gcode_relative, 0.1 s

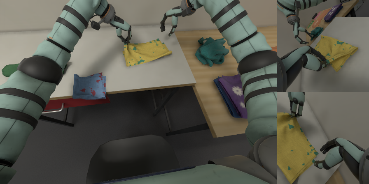R 656 -225 929, -8 6 -99, 86 50 -4, 35, tips 13 15 104, 18 63 105, 4 63 105. L 629 -17 905, 0 -2 -100, -4 100 -2, 0, tips 14 -41 102, 18 -48 106, 2 -39 102. Base. Head -8 50. Camera 193 -12 1244, 43 -9 -90, -13 -99 3

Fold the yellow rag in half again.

T1 G91 G1 X2.3 Y0.9 Z-1.9 A-0.5 B-1.1 C4.1 S34.8
